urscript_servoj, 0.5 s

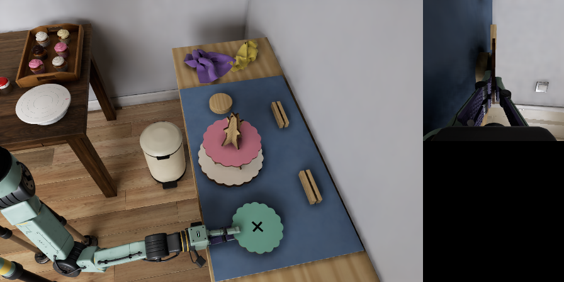R joints -104 -21 123 113 37 -39 -104, 849 -191 51, 100 2 -9, 9 0 100, 5. Torso joints 617. Base. Camera 716 -473 999, 11 55 -82, 98 -19 0
servoj([-1.8107, -0.3617, 2.1400, 1.9702, 0.6536, -0.6774, -1.8145])
rq_move(244)
set_torso([0.617])
set_base([0.000, 0.000, 0.0000])

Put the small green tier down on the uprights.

servoj([-1.8622, -0.4269, 2.1809, 2.0242, 0.5955, -0.6706, -1.6894])
rq_move(255)
set_base([0.000, 0.000, 0.0001])
